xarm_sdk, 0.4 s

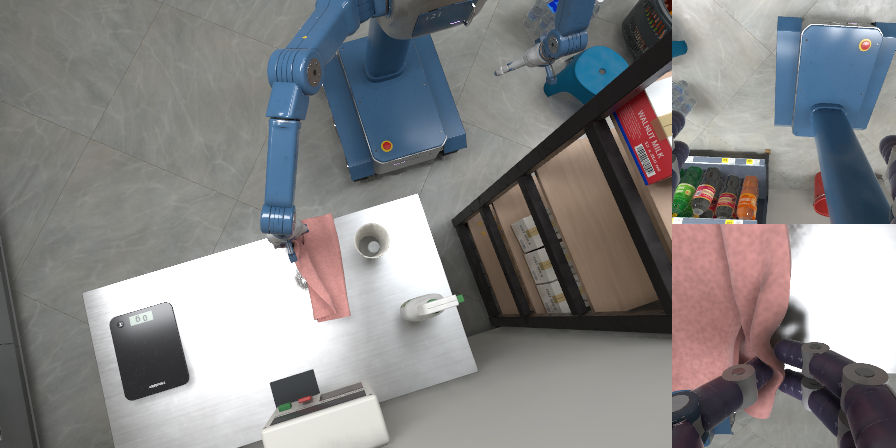R 596 -551 47, 3 0 -100, 8 -100 0, 0, tips 0 -15 145, 12 2 146, -12 1 146. L 308 224 34, -25 0 -97, 0 -100 0, 126, tips 0 75 145, 12 -74 147, -12 -74 147. Camera 832 -490 1396, -17 5 -98, 29 96 0
right.set_servo_cartesian([595.6, -550.6, 47.2, 179.8, -1.6, 4.4])
right.set_gripper_position(0)
right.move_thumb(0.0, -14.9, 144.5)
right.move_index(11.5, 2.0, 146.2)
right.move_middle(-11.5, 1.4, 146.2)
left.set_servo_cartesian([307.9, 223.6, 33.8, -179.9, 14.3, 0.1])
left.set_gripper_position(850)
left.move_thumb(0.0, 75.1, 145.4)
left.move_index(11.5, -74.1, 146.5)
left.move_middle(-11.5, -74.1, 146.5)

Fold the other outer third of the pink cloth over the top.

right.set_servo_cartesian([583.3, -488.8, 55.3, 179.7, -0.5, -1.3])
right.move_thumb(0.0, 10.2, 131.5)
right.move_index(11.5, -16.9, 135.0)
right.move_middle(-11.5, -18.0, 135.1)
left.set_servo_cartesian([307.3, 224.5, 33.7, -180.0, 14.2, 0.0])
